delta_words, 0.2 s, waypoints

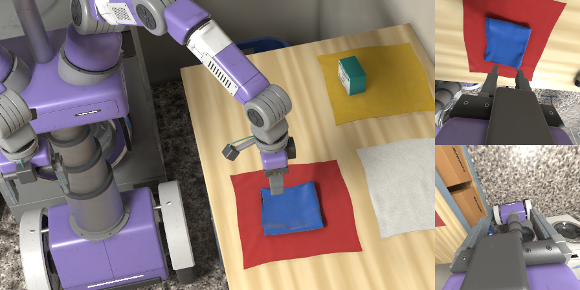R -468 1123 900, 0 100 0, -98 0 -18, 94. L 7 1222 967, 3 100 -1, 11 -1 -99, 40. Camera 2232, -7 75 66, 100 10 0

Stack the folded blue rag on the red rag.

R right 0 L left 7 up 12 away 8 tipleft 1
